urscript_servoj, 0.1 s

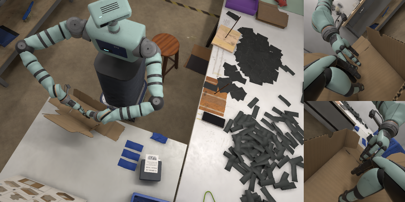R joints 82 64 -87 107 -89 31 147, 488 -99 793, 2 10 -100, 25 96 10, 53, tips 13 8 107, 17 71 108, 3 78 106. L joints 78 44 -72 91 -88 49 124, 510 -3 808, 2 -16 -99, 2 99 -16, 11, tips 13 -28 105, 18 -51 106, 4 -52 106. Torso joints 175. Base. Camera 819 379 1992, -42 -4 -91, -30 95 10
servoj([1.4245, 1.1118, -1.5179, 1.8727, -1.5488, 0.5457, 2.5587]) # right
rq_move(86) # right
set_thumb([0.013, 0.008, 0.107]) # right
set_index([0.017, 0.071, 0.108]) # right
set_middle([0.003, 0.078, 0.106]) # right
servoj([1.3554, 0.7736, -1.2542, 1.5902, -1.5318, 0.8568, 2.1560]) # left
rq_move(222) # left
set_thumb([0.013, -0.028, 0.105]) # left
set_index([0.018, -0.051, 0.106]) # left
set_middle([0.004, -0.052, 0.106]) # left
set_torso([0.175])
set_base([0.000, 0.000, 0.0000])

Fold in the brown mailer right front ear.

servoj([1.2375, 1.2517, -1.3628, 1.9191, -1.3029, 0.5032, 2.2436]) # right
rq_move(65) # right
set_thumb([0.013, 0.004, 0.105]) # right
set_index([0.018, 0.078, 0.105]) # right
set_middle([0.003, 0.069, 0.106]) # right
servoj([1.4115, 0.7104, -1.3021, 1.5364, -1.5602, 0.9082, 2.1613]) # left
rq_move(201) # left
set_thumb([0.013, -0.023, 0.105]) # left
set_index([0.018, -0.056, 0.106]) # left
set_middle([0.004, -0.055, 0.105]) # left
set_base([0.000, 0.000, -0.0001])
